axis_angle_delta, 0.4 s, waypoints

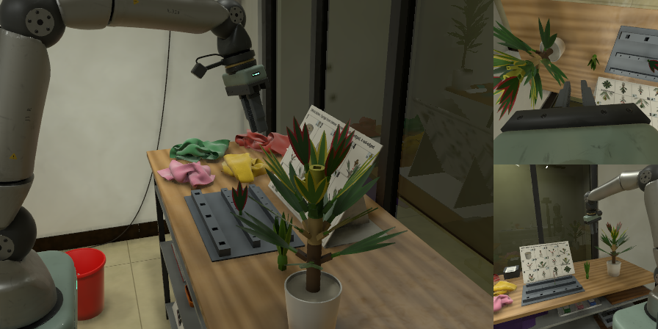R 545 68 380, 22 -20 -95, -17 96 -24, 20. Base. Camera 230 -918 703, 26 89 -37, 96 -29 -2

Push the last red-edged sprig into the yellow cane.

position: 1.4 12.0 -9.2; rotation: 0.67 0.53 -0.53 8.3
base: 0.0 0.0 0.0
